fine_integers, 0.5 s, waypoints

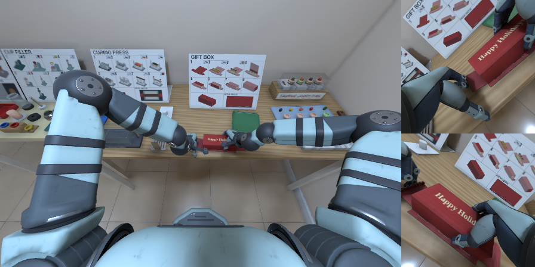R 483 -119 27, 0 31 -95, 100 -2 -1, 59, tips 12 5 104, 17 78 107, 3 75 106, -11 75 103. L 461 24 27, -1 -17 -99, -100 5 0, 47, tips 13 11 103, 17 -36 53, 4 -63 104, -8 -31 50. Base. Head 0 54. Camera 127 0 607, 58 0 -81, 0 -100 0
48349,-11874,2745,-20751,-20229,-3261,5934,1194,471,10434,1747,7784,10666,340,7545,10581,-1081,7547,10255,46050,2447,2680,20728,-21891,1789,4712,1301,1066,10317,1734,-3551,5318,424,-6262,10416,-849,-3142,4954,0,0,0,0,9494

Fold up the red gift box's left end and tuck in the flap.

48347,-11713,2682,-20732,-20269,-3324,4484,1566,4970,9132,1726,6277,10776,440,5847,10281,-1181,6950,10255,45954,1512,3509,20639,-21912,1833,4574,1291,1053,10262,1720,-3495,5352,255,-6020,10643,-851,-3144,4945,-5,-6,0,1,9494
